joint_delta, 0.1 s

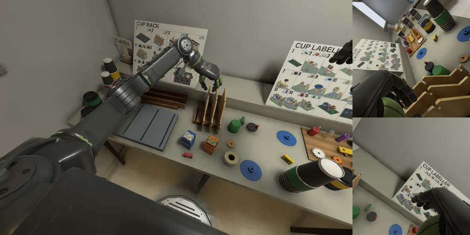R joints 92 47 -46 106 -109 112 -134, 476 -242 433, 0 0 -100, 100 0 0, 96, tips 15 -12 123, 21 106 124, 4 106 125, -13 107 122, -28 104 102. L joints 67 17 -46 58 87 -76 -65, 614 48 192, 18 -16 -97, 0 99 -16, 21, tips 15 -29 124, 21 -65 125, 4 -65 126, -13 -65 122, -28 -67 109. Torso joints 426. Base. Head 20 52. Camera 95 24 607, 58 21 -79, 34 -94 0

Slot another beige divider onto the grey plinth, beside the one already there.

L488491499484494516484501t500500500i500500500m500500500r500500500l500501500 B500500500 E499500
